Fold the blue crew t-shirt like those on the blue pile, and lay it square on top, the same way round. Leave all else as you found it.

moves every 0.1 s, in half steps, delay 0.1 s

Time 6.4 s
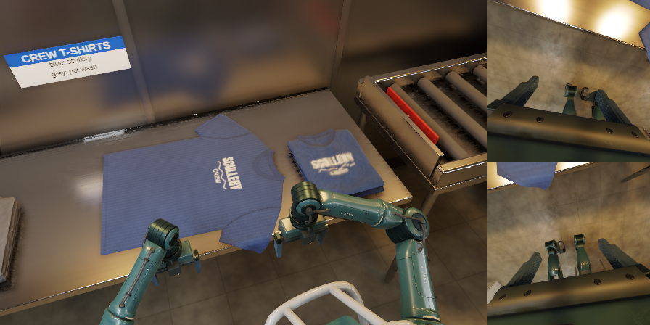C546 R531725387501600501594499533110e600704389 L447747378501600502595499531110e418724317

hold
R500498500 L500498500
R500490500e500490500 L500490500e500490500
R500478500e500478500 L500478500e500478500
R500468500e500466500 L500466500e500466500
R500460500e500460500 L500460500e500460500
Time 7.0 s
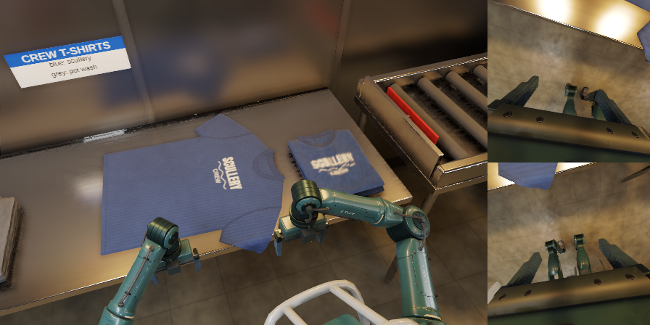C546 R531722387501600501594499533110e600702389 L447745378501600502595499531110e418722317

R500450500e498454500 L500452500e500454502
R500446500e498450498 L500446500e500452502
R500452500e498454498 L500452500e500456502
R500462500e500462500 L500462500e500462500
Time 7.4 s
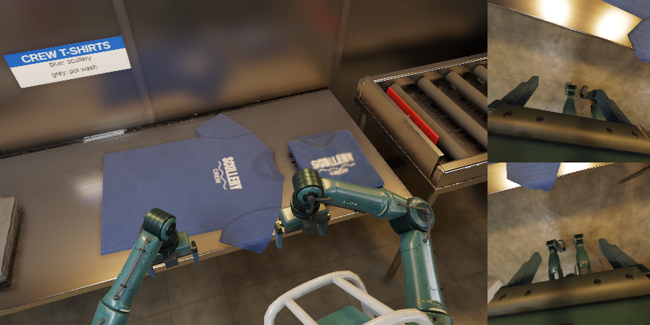C546 R531712387501600501594499533110e600692389 L447735378501600502595499531110e418712317

R500462500e500462500 L500462500e500462500
R500462500e500462500 L500462500e500462500
R500462500e500462500 L500462500e500462500
R500464500e500462500 L500464500e500462500
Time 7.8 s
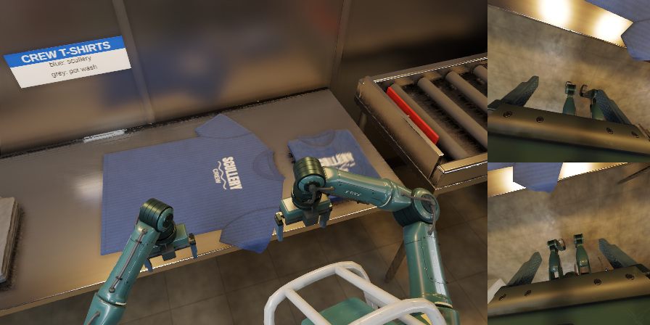C546 R531704387501600501595499533110e600684389 L447726378501600502595499531110e418704317

R500464500e500462500 L500462500e500462500
R500462500e500462500 L500462500e500462500
R500462500e500464500 L500462500e500462500
R500462500e500464500 L500464500e500464500
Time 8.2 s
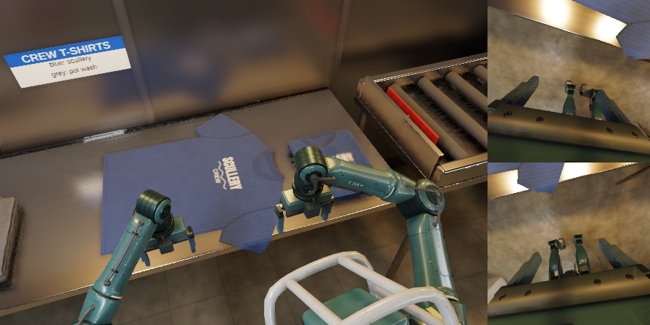C546 R531696387501600501594499533110e600676389 L447718378501600502595499531110e418696317

R500464500e500464500 L500464500e500464500
R500464500e500464500 L500464500e500464500
R500464500e500464500 L500464500e500464500
R500466500e500466500 L500466500e500466500
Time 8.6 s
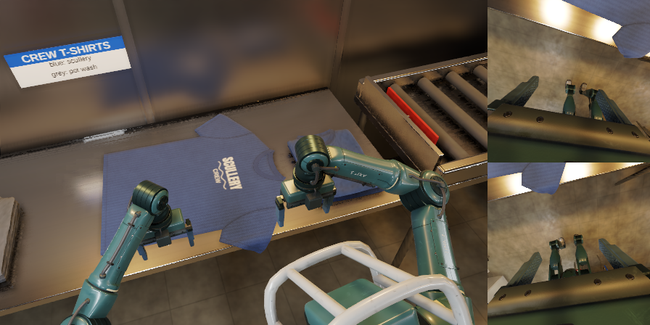C546 R531688387501600501594499533110e600668389 L447710378501600502595499531110e418688317

R500468500e500466500 L500466500e500466500
R500468500e500466500 L500466500e500466500
R500466500e500464500 L500466500e500464500
R500464500e500464500 L500466500e500464500
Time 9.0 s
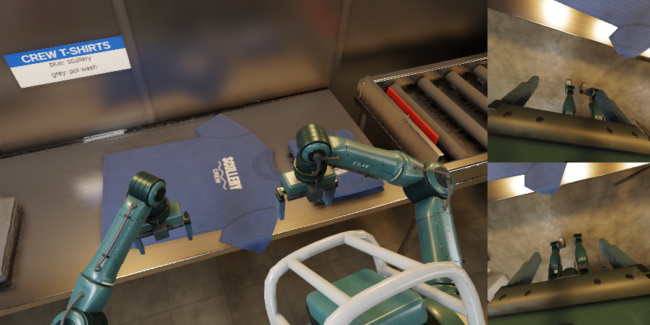C546 R531681387501600501594499533110e600660389 L447703378501600502595499531110e418681317

R500464500e500464500 L500466500e500464500
R500464500e500464500 L500464500e500464500
R500468500e500466502 L500468500e500466500
R500476500e502472502 L500476500e497470496
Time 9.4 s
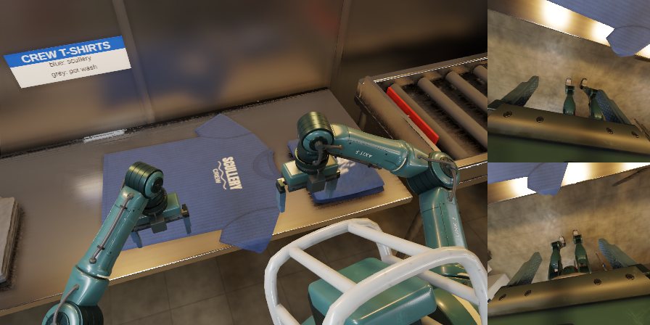C546 R531673387501600501594499533110e600653389 L447695378501600502595499531110e418673317

R500488500e502484502 L500488500
hold
hold
hold
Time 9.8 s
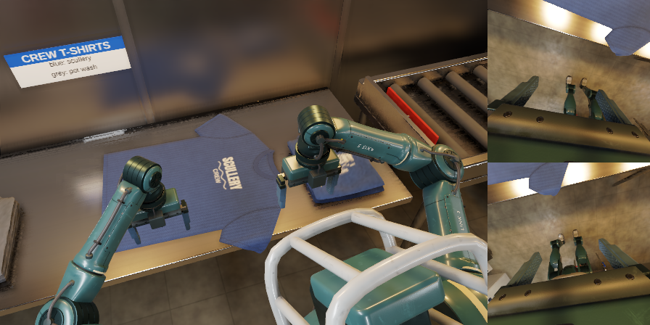C546 R531670387501600501594499533110e600649389 L447692378501600502595499531110e417669317

hold
B501501500
B506504500
B516510500
B527516500
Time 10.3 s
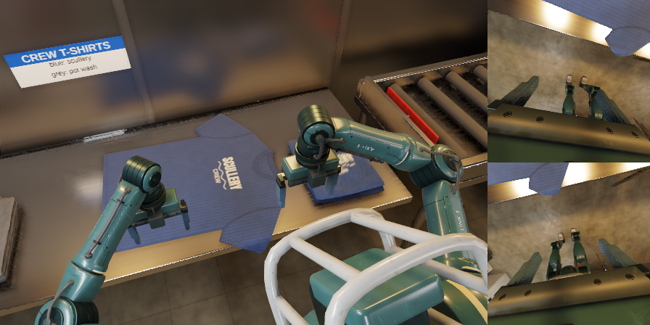C546 R530670387501600501595499533110e599649390 L446692379501600502595499531110e417669318

B538523499
B546528499
B551532499
B554533500
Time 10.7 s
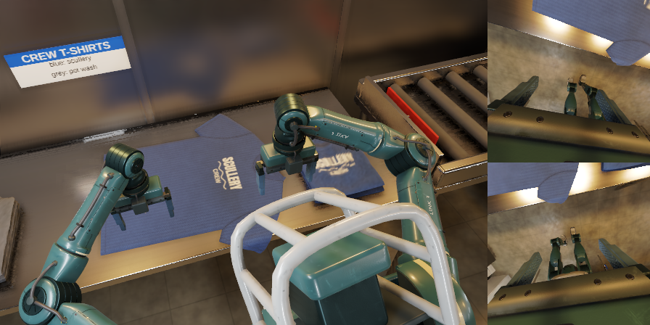C546 R517670398501600501595499533110e586649401 L433692390501600502595499531110e403669329

B555534499
B555534499
B552532499
B547528500
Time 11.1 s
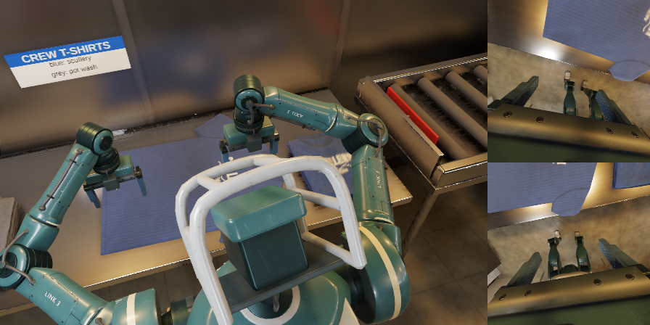C546 R496670416501600501595499532110e565649418 L412692408501600502595499530110e383669347

B538523500
B529518499
B519512499
B508505500
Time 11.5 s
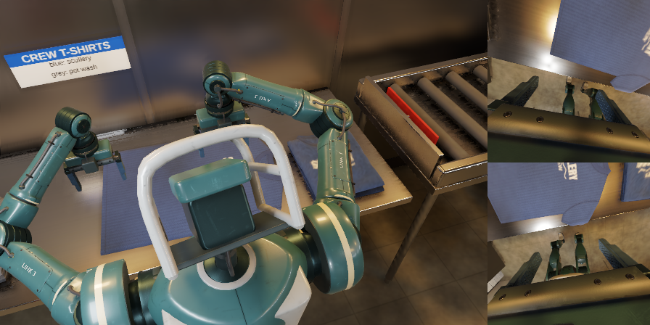C546 R481670429501600500595499532110e550649431 L396692421501600501595499530110e367669360

hold
hold
hold
hold
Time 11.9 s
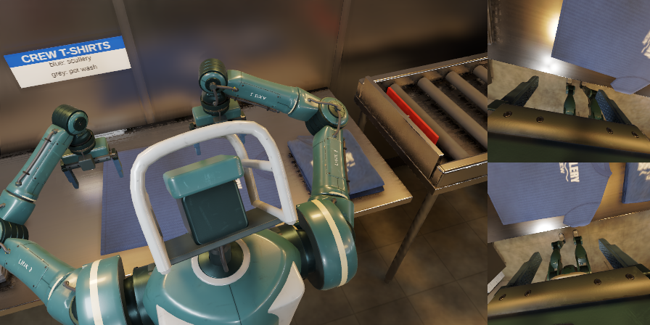C546 R479670430501600501595499532110e548649433 L395692422501600502595499530110e365669361

hold
hold
hold
R505502505500504500500 L498502502500504500500
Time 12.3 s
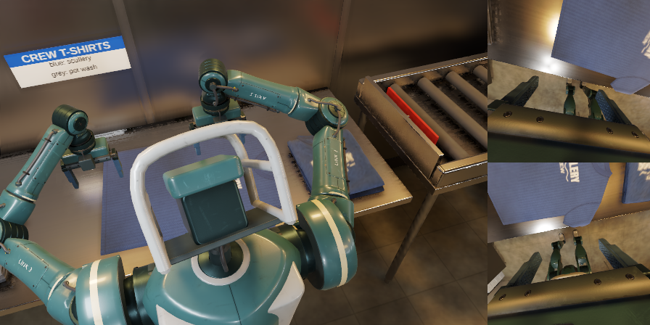C546 R479670430501600501595499532110e548649433 L395692423501600502595499530110e365669361

R508506511500508500497e518494497 L495506505500508500497e497492496
R515512516500512500507e525486493 L493508505500512500500e497488494
R520514521500516500497e533482490 L489510506500514500494e497490492
R525518524500520500500e537484489 L487514508500520500500e497490492
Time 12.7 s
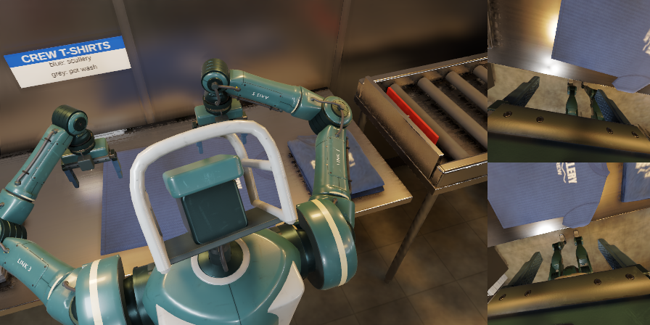C546 R481671432501600501596499527107e551648432 L394693423501600502597499525107e365667361

R528520529500522500496e539486489 L485516509500524500496e497486492
R531524535500526500500e539490489 L485520509500526500500e496486491
R532530539500528500496e536492487 L484524511500528500496e497488492
R533532537500530500500e535502490 L482528511500530500500e497498494
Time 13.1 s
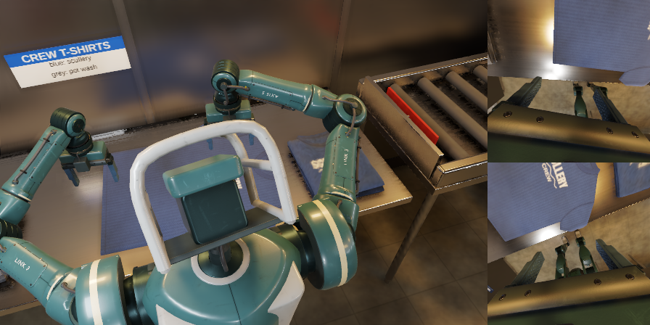C546 R487676439501600500599499511100e559645430 L391697425501600501600499509100e364665359

R535536534500530500496 L479528510500530500496
R532538533500530500500 L479532508500528500500
R530540531500528500496 L481532510502528500497
R525542528500528500500 L484534511502530500500
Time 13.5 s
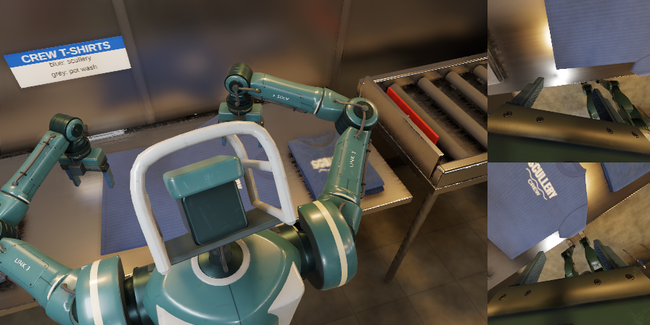C546 R494683447501600500599499489092e566647428 L387703427502600501599499487092e364666358

R525546526500530500496 L486538511500530500496
R525548528502530500500 L488538512500528502500
R526548530502528500497 L488538512500528500496
R525548528500528500500 L486536513500530500500
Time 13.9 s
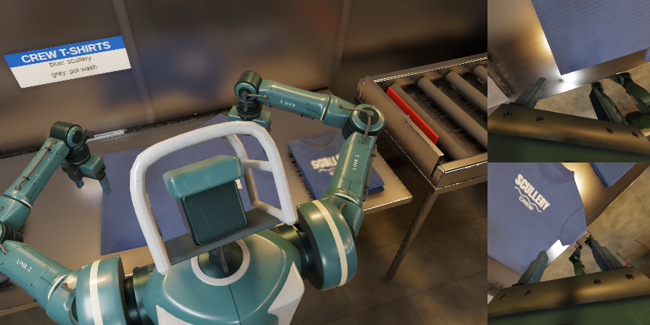C546 R499693453501600500595499468084e571652427 L384711430502600501594499466085e364669359

R525550526500528500496 L486538513500530500496
R523552524500530500500 L488540510500528500500
R522554522500530500496 L488542510500528500496
R522556520500528500500 L490542510500528500500
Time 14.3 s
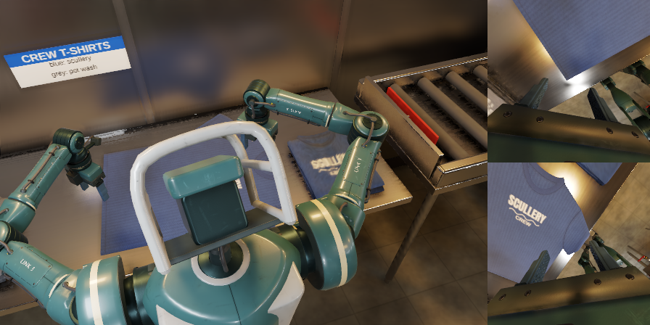C546 R504704459501600499585499448077e574657427 L381719432502600500584498447077e365672360

R520558523500528500496e513516495 L490544510500530502497
R521558525500530500500 L489546508502530502500
R521556525502530500496 L487546508502528500496
R522558520502528500500 L487546506500528500500
